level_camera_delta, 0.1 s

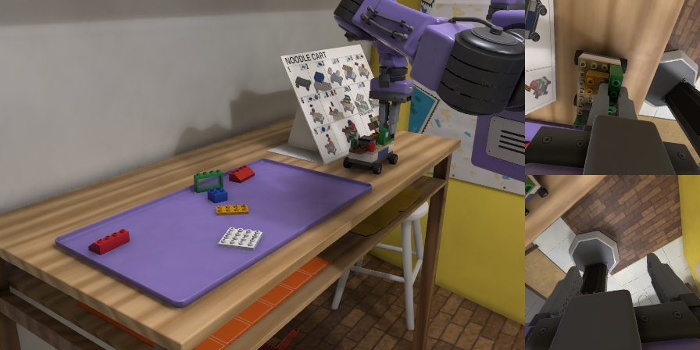R 574 121 1255, 0 100 0, 87 0 49, 94. L 318 325 1274, 0 100 0, 81 0 -59, 14. Camera 424, 0 34 94, 100 0 0

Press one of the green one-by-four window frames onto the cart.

R500500500 L500500499500500500486
